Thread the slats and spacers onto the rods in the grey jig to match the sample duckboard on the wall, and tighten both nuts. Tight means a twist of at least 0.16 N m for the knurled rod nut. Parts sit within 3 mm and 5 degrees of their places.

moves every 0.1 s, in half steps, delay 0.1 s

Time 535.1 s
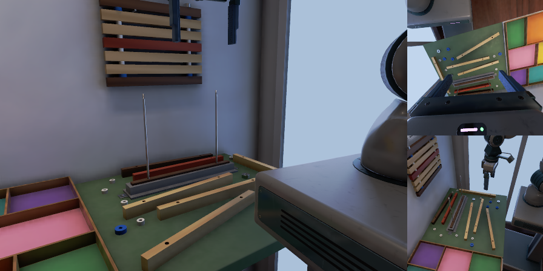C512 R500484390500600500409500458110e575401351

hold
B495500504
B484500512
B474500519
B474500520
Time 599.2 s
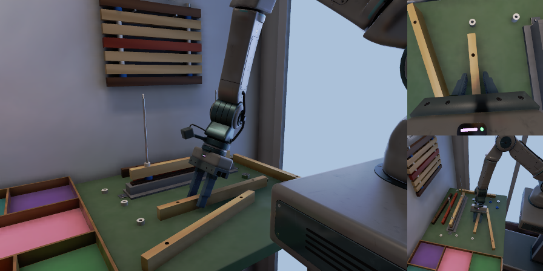C512 R492576403465591476445500583017e536439400

hold
R500488500
R498468501
R496442506
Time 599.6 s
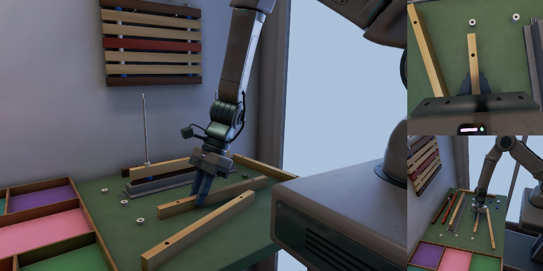C512 R492575403465591476445500583017e537437398

R488418513
R479406523
R472406534
R470410544
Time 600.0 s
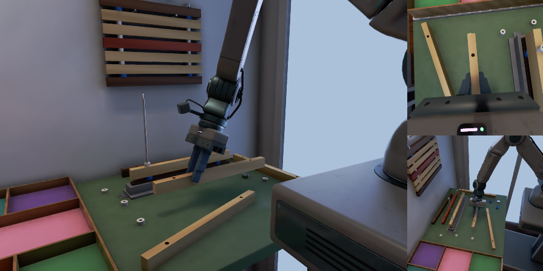C512 R489557407465591476445500583017e538426386

R467412547
R465412548
R465410548
R466410550
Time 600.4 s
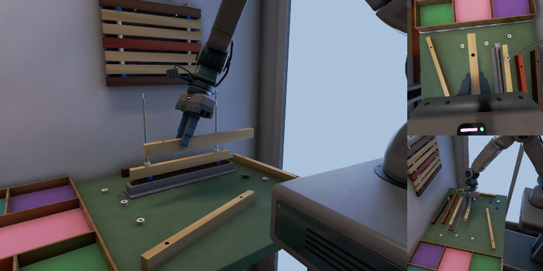C512 R481538417465591476445500583017e540421380

R467414547
R467414547
R467410547
R468414545
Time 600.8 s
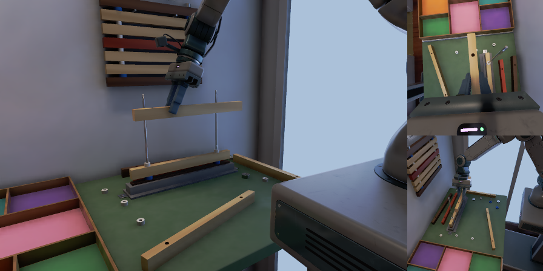C512 R473516429465591476445500583017e540421379

R470424539
R477444535
R485470527
R490496519
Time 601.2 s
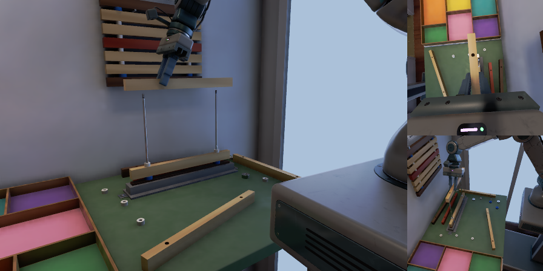C512 R468504436465591476445500583017e538423382

R495514508
R498520501
hold
R502502499
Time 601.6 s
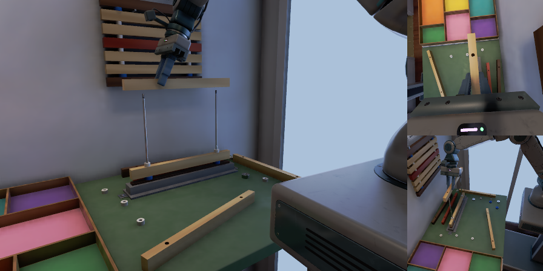C512 R467506437465591476445500583017e537425383

hold
hold
R503502501502500499500
R504504500
R502506499e492502497
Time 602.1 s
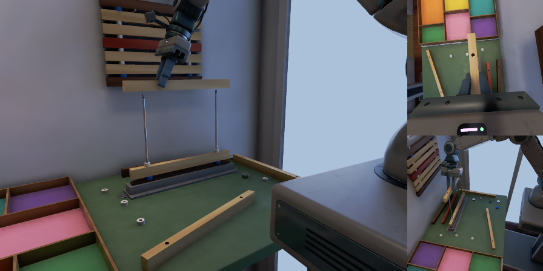C512 R468507437465591477445500583017e537424383

R500508500
R499510498
R503510501
R503506501
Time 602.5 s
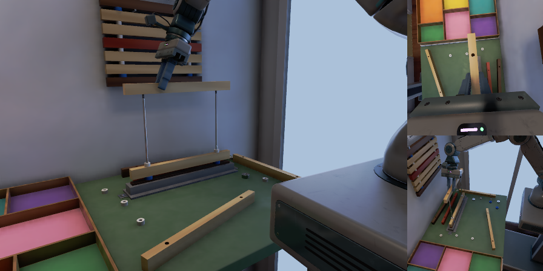C512 R468509437465591477445500583017e536425383

hold
hold
hold
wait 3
R500518500
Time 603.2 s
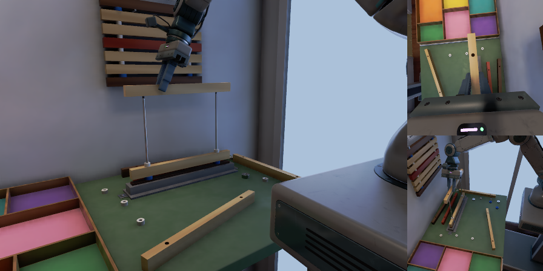C512 R468509437465591477445500583017e536425383

R498540501
R499562503
R501572502
R502574499
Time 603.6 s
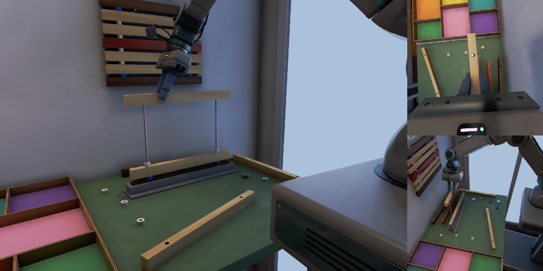C512 R468519438465591477445500583017e534429386

R501574497
R500572500
R501572502
R503572501
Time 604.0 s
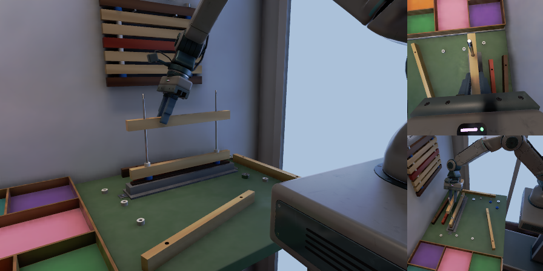C512 R468536437465591477444500583017e530435390

R504572500
R503568501
R503560501
R503544501
